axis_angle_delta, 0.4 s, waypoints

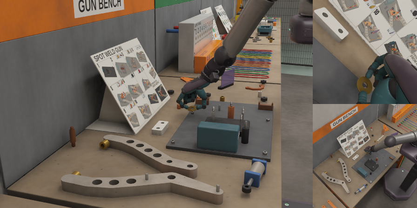R 475 267 36, 1 -14 -99, 99 10 -1, 16, tips 17 25 106, 17 68 108, 6 45 64, -10 42 57, -22 41 52. Base. Camera 191 1502 487, 31 -90 -32, -95 -32 -1

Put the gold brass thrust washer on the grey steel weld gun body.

position: -5.0 3.8 5.7; rotation: 0.74 0.10 0.67 13.3; gripper: 1.5; thumb: 0.0 0.0 -0.1; index: 0.1 -0.4 -0.1; middle: 0.0 -0.1 0.2; ring: 0.0 -0.1 0.2; little: 0.1 -0.1 0.2
